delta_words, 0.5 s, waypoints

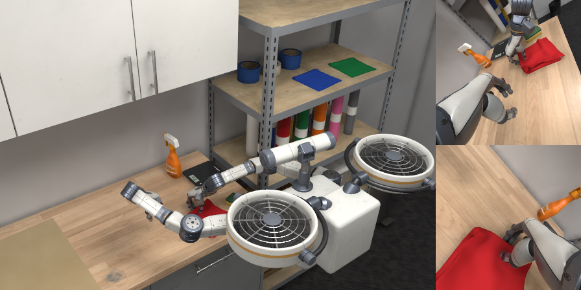R -100 1397 1596, 0 100 1, -79 0 61, 23, tips 15 28 124, 24 66 125, 6 66 125, -10 41 66, -21 39 60. L -263 1285 1433, 0 100 0, -41 1 -91, 31, tips 15 -24 124, 24 -70 125, 6 -70 125, -10 -41 66, -21 -39 59. Camera 2326, 0 55 83, 100 0 0

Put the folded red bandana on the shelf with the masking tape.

R down 2 tipaway 0 open 5t501497500i500502500m500502500r500500499l500500499 L close 1t500501500i500500499m500500500l500500500
